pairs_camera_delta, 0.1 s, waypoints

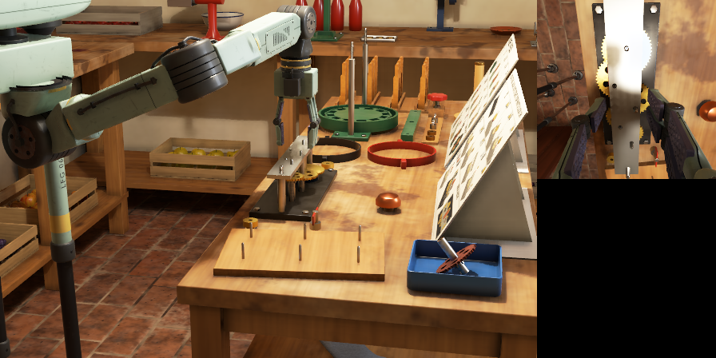R 59 -88 1912, 1 96 29, 97 6 -24, 57. Base. Camera 603, -1 -96 -29

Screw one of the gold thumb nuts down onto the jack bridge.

position x=+17 y=-31 z=+37 rotation rx=+0.1 ry=+3.8 rz=+1.2 grip=-15 | base forward=+0 left=+0 turn_left=+0.0
